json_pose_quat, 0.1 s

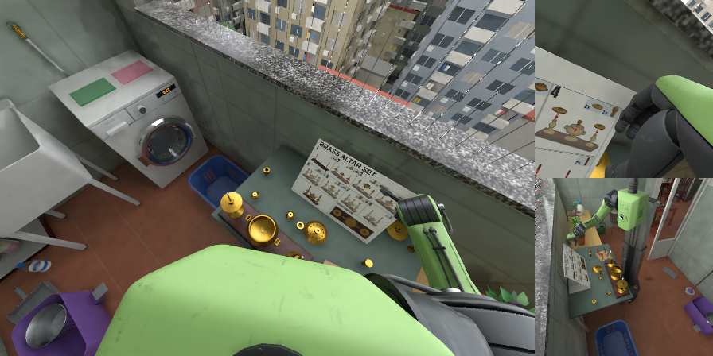R 386 -416 290, 0 -14 -99, 61 -79 11, 38, tips 15 20 124, 24 73 126, 6 74 125, -10 41 66. Base. Camera 114 11 886, 47 9 -88, 18 -98 0
{"arm": {"position": [0.386, -0.416, 0.290], "rotation": [0.064, 0.945, 0.320, -0.021], "gripper": 0.038, "thumb": [0.015, 0.020, 0.124], "index": [0.024, 0.073, 0.126], "middle": [0.006, 0.074, 0.125], "ring": [-0.010, 0.041, 0.066]}, "base": [0.000, 0.000, 0.000]}

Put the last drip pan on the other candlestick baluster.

{"arm": {"position": [0.364, -0.452, 0.258], "rotation": [0.072, 0.952, 0.295, -0.024], "thumb": [0.015, 0.021, 0.124], "ring": [-0.010, 0.041, 0.065]}}
